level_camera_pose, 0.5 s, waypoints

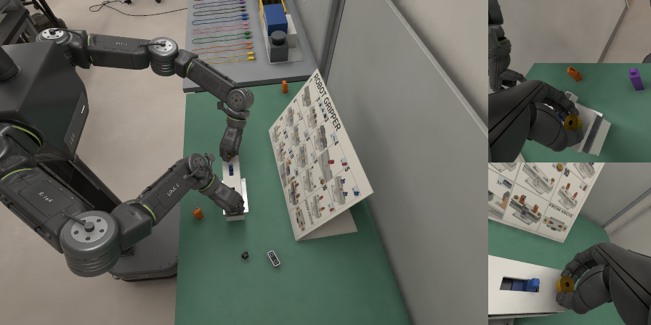R -87 785 368, 1 100 0, 90 -1 -43, 17, tips 12 24 104, 20 55 105, 5 54 104, -9 36 47, -18 36 43. L -103 785 565, 0 100 0, 43 0 90, 17, tips 12 -24 104, 20 -54 105, 6 -55 105, -9 -35 47, -18 -35 43. Base. Camera 912, -5 83 56, 100 7 0
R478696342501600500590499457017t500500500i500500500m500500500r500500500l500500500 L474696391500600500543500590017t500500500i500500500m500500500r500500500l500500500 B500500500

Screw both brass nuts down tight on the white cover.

R479696342500600500600500509021t500499500i500501500m500501500 L475696391500600501491499600021t500501500i500499500m500499500l501501501
